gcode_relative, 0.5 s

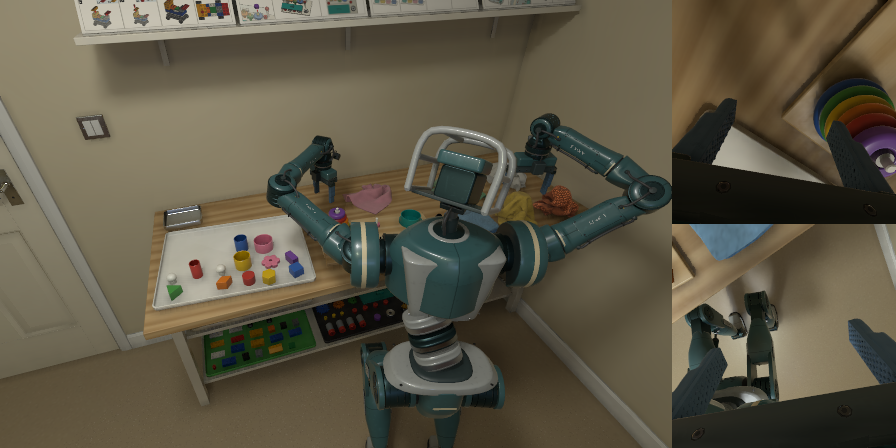R 285 -303 289, 0 0 -100, 0 -100 0, 110. L 525 336 131, 0 0 -100, -77 -64 0, 82. Base. Camera -743 277 909, 81 1 -59, 0 -100 -1

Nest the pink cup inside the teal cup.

T2 G91 G1 X-52.5 Y80.8 Z3.1
